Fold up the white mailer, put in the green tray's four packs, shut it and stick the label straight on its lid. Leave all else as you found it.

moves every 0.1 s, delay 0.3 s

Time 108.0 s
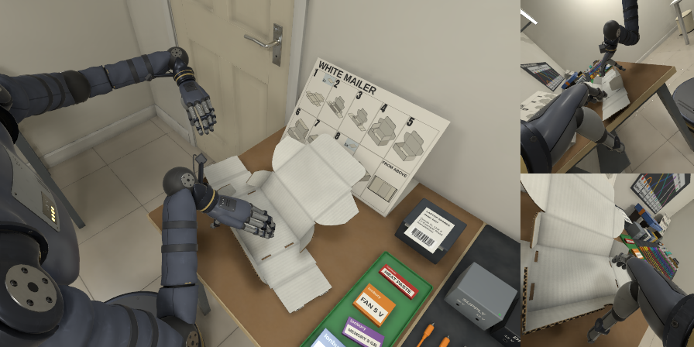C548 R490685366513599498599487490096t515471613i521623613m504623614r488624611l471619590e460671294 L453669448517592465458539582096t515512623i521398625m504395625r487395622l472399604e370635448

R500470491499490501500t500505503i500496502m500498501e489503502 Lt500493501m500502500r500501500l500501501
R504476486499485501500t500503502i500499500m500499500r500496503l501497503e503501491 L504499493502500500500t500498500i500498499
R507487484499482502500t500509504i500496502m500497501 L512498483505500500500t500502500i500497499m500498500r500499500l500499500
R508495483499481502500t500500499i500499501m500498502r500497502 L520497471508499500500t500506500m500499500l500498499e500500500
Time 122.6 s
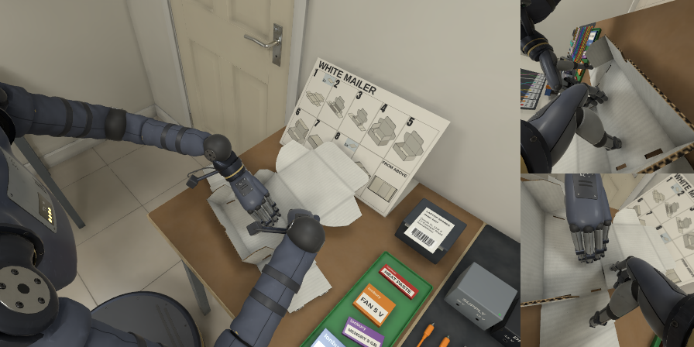C548 R522688358500600500514500599072t515487623i515606623m507543574r490540566l479539560e479661272 L500692382534593515452504587082t512504624i519408625m504406625r487405622l472404607e402650427

R491468472500498500500i500499500
R495470473500496501500t500507502i500495502
R503486476501491501500t500505501i500492502
R510504478502486502500t500507501i500489502e500495484
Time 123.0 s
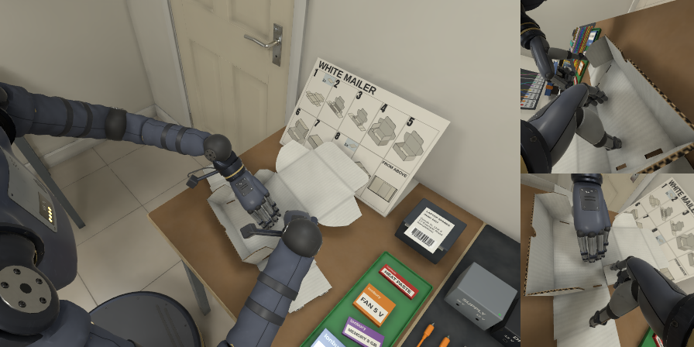C548 R518678350501600501513499599072t515488623i515607623m507543574r490540566l479539560e479659264 L500692382534593515452504587082t512504624i519408625m504406625r487405622l472404607e402650427

R514514478503483502500t500505500i500492501
R515516479503483501500t500508500i500492500
R514516480503483501500t500509497i500496500
R514516480503483501500i500494496
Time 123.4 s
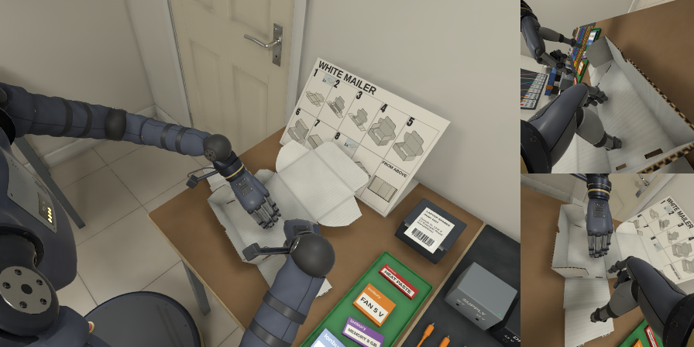C548 R520676340499600504495496600058t515497625i515595626m507543574r490540566l479539560e480656257 L500692382533593515452504587082t512504624i519408625m504406625r487405622l472404607e402650427

R515516480503484501500t500506494i500490487
R515515480503484501500t500506490i500492488
R513512483503486501500t501509489i500495493
R510510488502490501500t500509497i501494499m500500499r500500499l500500499
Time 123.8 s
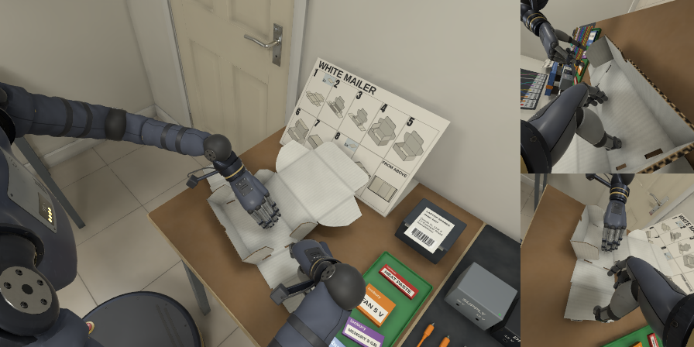C548 R525682331497600508471491595043t515506621i515585621m507543574r490540566l479539560e481654254 L500692382534593515452504587082t512504624i519408625m504406625r487405622l472404607e402650427

R507507494501495501500t500501497i501498495m499500500r499500500
Rt499503497i500498499r499500500
Rt501511495i501492499m500500498r500501498l501500498
R502502502499500500500t500500496i500500497m501500500r501500500l501500501
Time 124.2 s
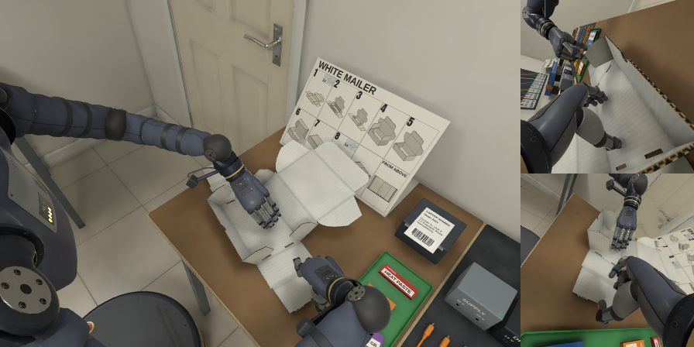C548 R528685325495599512457487589030t516516613i516577612m506543574r490540566l478539559e483652254 L500692382533593515452504587082t512504624i519408625m504406625r487405622l472404607e402650427

Rt500500501i500498498l501500500
R503504502t500506498i501493494m500500498r500500498l500501498
R503513502499500501500t500497499i500503499m500500501r500500501l500500501
R502522502l500500501
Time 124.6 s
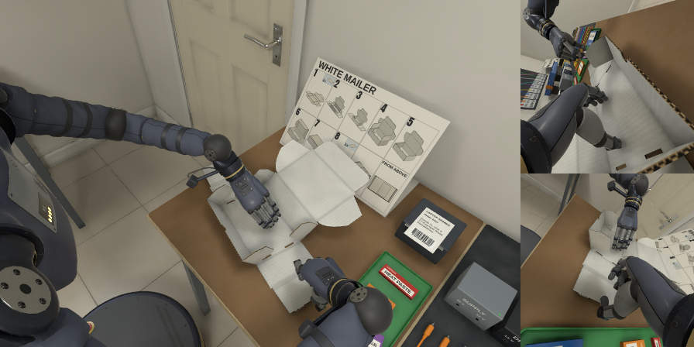C548 R528685325495599511457488589024t516520608i516574609m506543573r490540565l479539559e483652254 L500692382534593515452504587082t512504624i519408625m504406625r487405622l472404607e402650427

R501523502t500493499i499508501m500500502
R502520502
R503518503
R502517503
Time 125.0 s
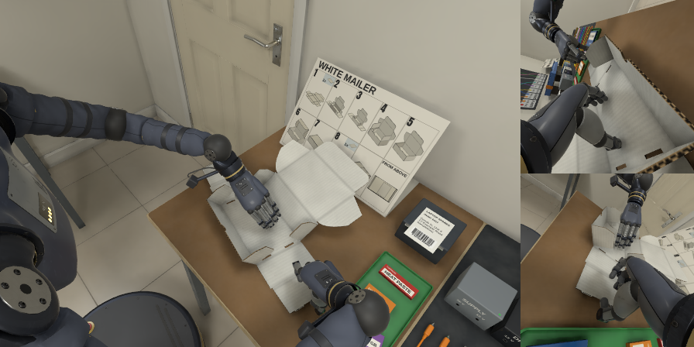C548 R527692325494599511457488589029t516516607i516578608m507543574r490540566l479539559e482654255 L500692382533593515452504587082t512504624i519408625m504406625r487405622l472404607e402650427

R501512502
R501507502
R500507505
R498507509
